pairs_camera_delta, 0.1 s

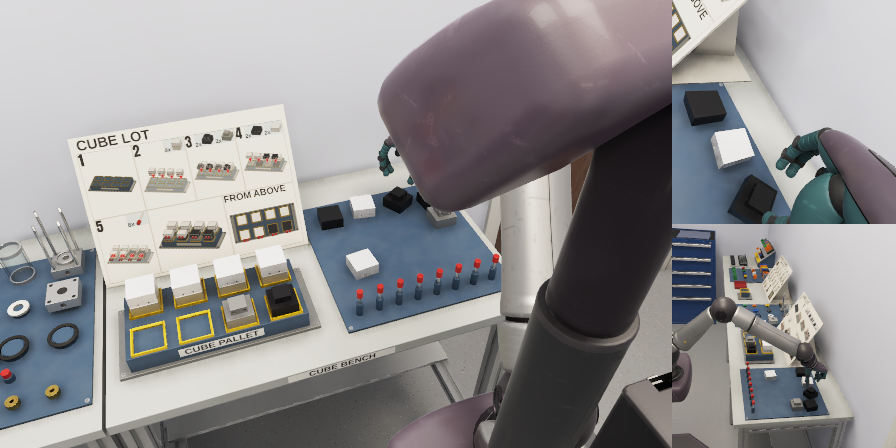R 142 -111 1205, 2 76 65, -76 -41 50, 45, tips 15 17 124, 23 77 125, 7 77 125, -10 40 66, -21 39 60. Base. Camera 1602, -2 -76 -65

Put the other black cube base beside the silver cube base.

position x=+2 y=+6 z=+7 rotation rx=+0.2 ry=+0.1 rz=+0.1 grip=+1 thumb thumb_x=+0 thumb_y=+0 thumb_z=+0 index index_x=+0 index_y=+0 index_z=+0 middle middle_x=+0 middle_y=+0 middle_z=+0 ring ring_x=+0 ring_y=+0 ring_z=-1 little little_x=+0 little_y=+0 little_z=+0 | base forward=+0 left=+0 turn_left=+0.0
